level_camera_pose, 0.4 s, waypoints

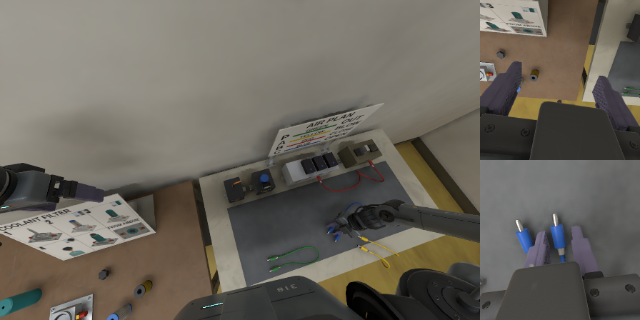R 448 841 -27, -26 94 -21, -61 0 80, 31. L -374 367 47, 0 100 0, 98 0 19, 94. Base. Head -11 69. Camera 857, 0 93 36, 100 0 0
R612710243474594479439500580031 L407592262500600500598500519094 B500500500 E500500

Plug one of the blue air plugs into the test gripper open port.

R612710243474594480440501580000
